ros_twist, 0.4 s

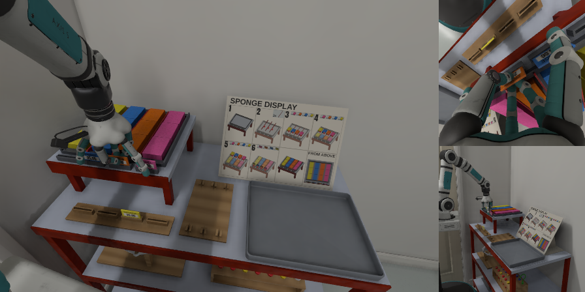R 439 214 196, 10 6 -99, 98 14 10, 1, tips 0 -8 146, 89 -29 145, 6 6 147, -5 7 147, -89 -29 145. Base. Camera 99 -156 596, 76 20 -62, 29 -96 5

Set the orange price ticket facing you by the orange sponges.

twist: {linear: {x: 0.000, y: 0.000, z: 0.000}, angular: {x: 0.00, y: 0.00, z: 0.00}}
gripper: {position: 0.004}
thumb: {thumb_x: 0.003, thumb_y: -0.038, thumb_z: 0.020}
index: {index_x: 0.000, index_y: 0.000, index_z: 0.000}
middle: {middle_x: 0.025, middle_y: 0.038, middle_z: 0.025}
ring: {ring_x: -0.033, ring_y: 0.033, ring_z: 0.028}
little: {little_x: 0.000, little_y: 0.000, little_z: 0.000}
cmd_vel: {linear: {x: 0.000, y: 0.000}, angular: {z: 0.000}}
